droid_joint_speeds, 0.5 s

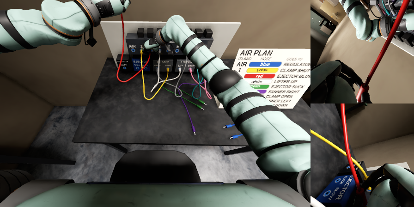R joints 78 17 -34 54 91 -73 -41, 662 32 174, 44 7 -89, 2 100 9, 3, tips 15 27 90, 15 48 92, 6 38 53. L joints 96 76 -78 115 -12 -25 40, 595 119 416, 99 -7 8, 8 99 -10, 3, tips 15 -27 90, 15 -48 92, 6 -38 53. Torso joints 260. Base. Head 0 52. Camera 123 1 522, 52 0 -85, 0 -100 0

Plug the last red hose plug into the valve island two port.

[0.00, 0.00, 0.00, 0.00, 0.00, 0.00, -0.01, 1.00, 0.000, 0.000, 0.000, 0.000, 0.000, 0.000, 0.000, 0.000, 0.000, 0.00, 0.00, 0.00, 0.00, 0.00, 0.00, 0.00, 1.00, 0.000, 0.000, 0.000, 0.000, 0.000, 0.000, 0.000, 0.000, 0.000, 0.000, 0.000, 0.000, 0.000, 0.00, 0.00]
